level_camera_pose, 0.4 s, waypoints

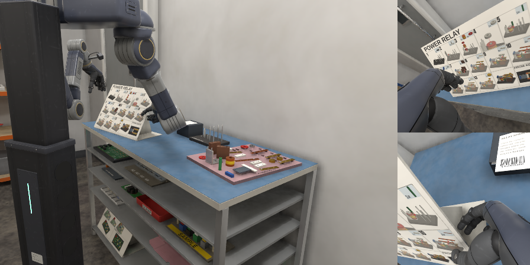R -277 300 1489, -81 43 39, 57 50 65, 33, tips 15 23 125, 24 71 125, 6 71 125, -10 40 65, -21 39 59. L -522 162 1440, 0 100 0, -25 0 -97, 96, tips 15 12 123, 21 -106 124, 4 -106 125, -13 -107 122, -28 -104 102. Base. Camera 428, 1 25 97, 100 -4 0
R431575622419543539557550565033t500500500i500500500m500500500r500500500l500500500 L369541610500600500475500403096t500500500i500500500m500500500r500500500l500500500 B500500500

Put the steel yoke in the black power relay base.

R446567613418543539557550565033l500500499 L370541610500600500475500403096
